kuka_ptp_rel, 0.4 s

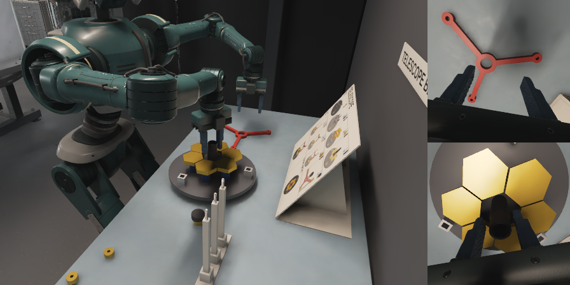R joints 95 18 -102 111 -90 80 129, 361 -14 916, 2 -1 -100, 60 80 0, 42. L joints 103 69 -112 115 -90 79 -35, 398 319 911, 0 0 -100, 98 18 0, 69. Torso joints 382. Base. Camera 622 -753 1382, -28 82 -50, 94 33 1

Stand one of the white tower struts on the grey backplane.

R: PTP_REL {A1 1.87, A2 0.60, A3 1.87, A4 0.47, A5 2.45, A6 1.69, A7 -1.13}
R: GRIP(42.2)
L: PTP_REL {A1 0.02, A2 0.03, A3 0.00, A4 0.07, A5 -0.02, A6 0.01, A7 0.05}
